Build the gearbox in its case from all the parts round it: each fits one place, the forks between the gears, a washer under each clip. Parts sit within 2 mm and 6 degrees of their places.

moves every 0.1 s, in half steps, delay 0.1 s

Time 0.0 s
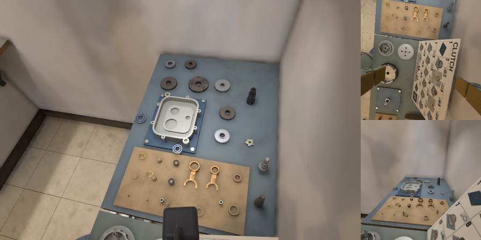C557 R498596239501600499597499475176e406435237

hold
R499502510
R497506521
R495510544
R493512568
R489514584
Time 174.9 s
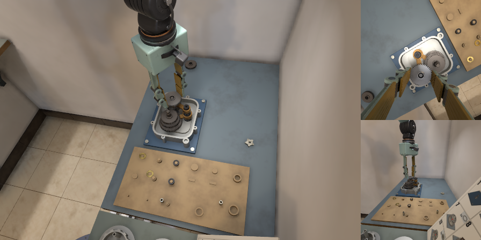C557 R479653371499600500421499439057e436472319

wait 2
R500500500
R500504500
R500506500
R500508500
R499510501
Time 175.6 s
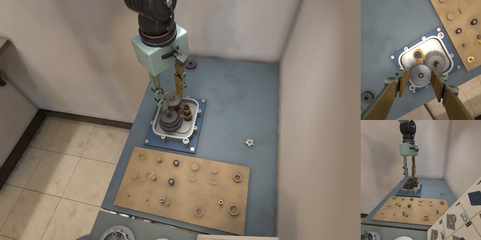C557 R479654371499600500421499439057e437472320

R500510503
R499508501
R500506500
hold
hold
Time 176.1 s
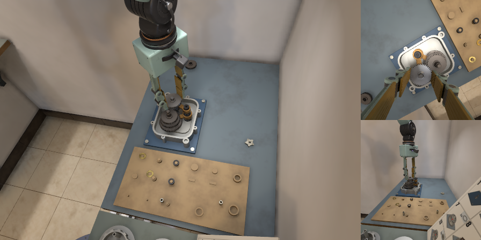C557 R479656372499600500421499439057e438473321

hold
R501502501
R501500501501500501515
hold
R500500500500500500510
hold
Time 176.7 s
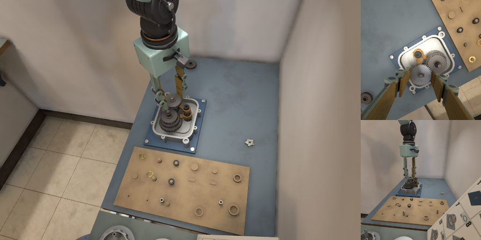C557 R479656372498600500421499439058e438474321

R499498499
R499492499
R500488500
R501480499
R501474499
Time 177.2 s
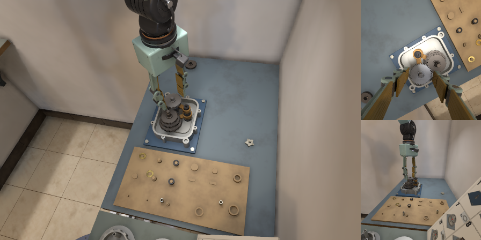C557 R479654372499600500421499439068e437473320

R501474499
R500482500
R500492500
hold
hold
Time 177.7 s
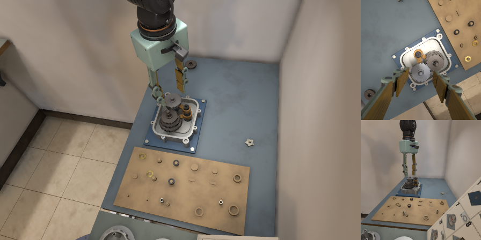C557 R479649371499600500421499439068e435470318

hold
R502500504500494500500
R502500510500488500500
R505500518500482500500
R508500524500474500500
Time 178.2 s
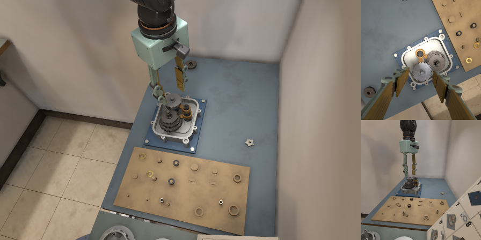C557 R479649373498600500424499435068e435470318

R510500528499468499500
R507500531499468499500
R507500531501468499500
R507500528501466499500
R507500531501466499500
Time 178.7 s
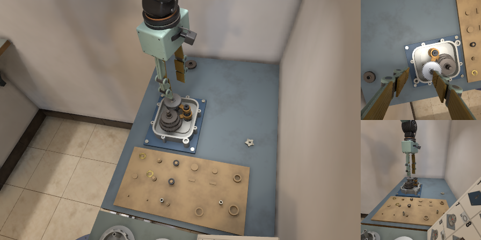C557 R482649380499600499447498415068e436473322

R508502534501468499496
R509504532500468497500
R508502534500466497500
R505506534501466499500
R508510534501468499500
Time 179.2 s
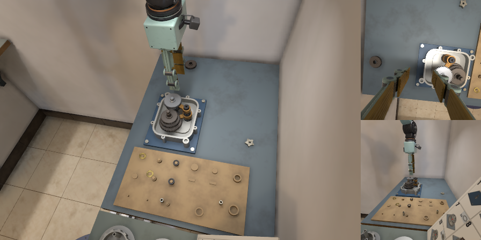C557 R484649389501600498476498403064e436477327

R509512535501468499500
R509512538503468497500
R509512535503468497500
R508512536501466496500
R508512536501466496500
